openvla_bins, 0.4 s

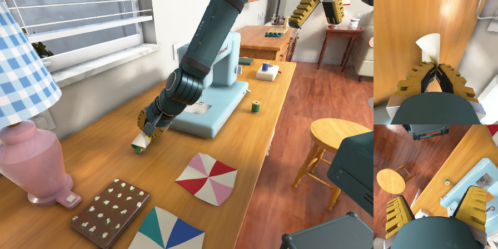R 341 -264 547, 4 84 54, -96 18 -21, 87. L -115 9 599, -56 48 68, -69 -72 -6, 2. Camera 402, -4 -84 -54

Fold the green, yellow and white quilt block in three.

128 128 128 128 128 128 254 126 128 129 130 126 129 12
